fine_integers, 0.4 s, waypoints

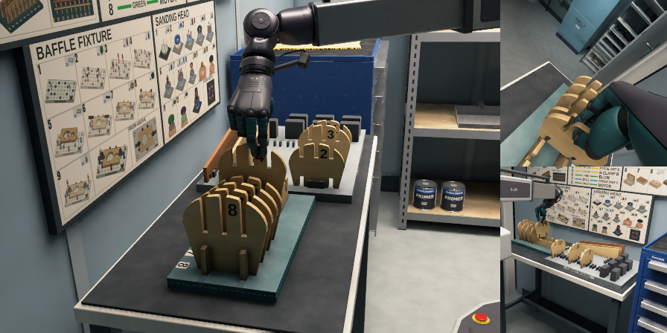R 762 271 190, 1 0 -100, 5 100 0, 4, tips 15 38 121, 23 58 122, 6 56 123, -8 28 64, -17 31 57. Base. Camera 625 1204 518, 16 -92 -36, -99 -15 -4
76245,27145,19007,724,31279,-63,378,1534,3814,12144,2318,5752,12184,586,5631,12300,-758,2849,6386,-1696,3114,5654,0,0,0

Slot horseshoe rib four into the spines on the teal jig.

76148,27404,18889,723,31276,-67,0,1642,5622,11344,2224,5141,12012,520,4435,11722,-777,2855,6299,-1640,3073,5769,13,2,-1
